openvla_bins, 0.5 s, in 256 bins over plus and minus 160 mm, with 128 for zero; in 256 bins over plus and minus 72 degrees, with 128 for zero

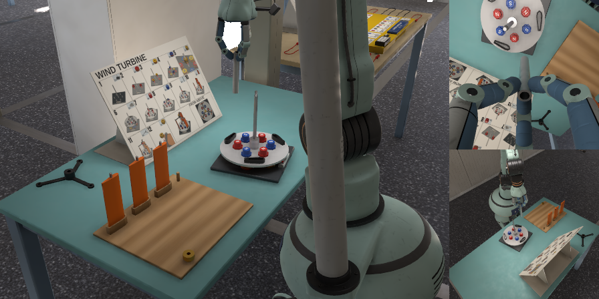R 31 -242 1168, -1 87 50, -56 41 -72, 10, tips 0 -13 146, 12 7 146, -11 6 146. Base. Camera 713, 0 -86 -50

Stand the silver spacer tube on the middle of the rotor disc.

167 118 148 128 128 128 0 128 128 128 128 128 128 128 128 128 128 128 128
